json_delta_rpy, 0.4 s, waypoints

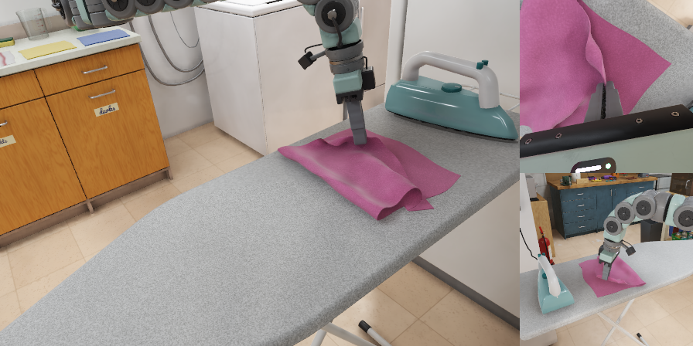R 824 163 908, 19 4 -98, -45 89 -5, 3. Base. Camera 1180 -491 1302, -60 60 -54, 75 66 -10

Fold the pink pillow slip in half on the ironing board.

{"arm": {"position": {"x": -19.2, "y": 19.2, "z": 0.1}, "rotation": {"roll": -1.7, "pitch": 3.4, "yaw": 7.5}, "grip": 0.05}}
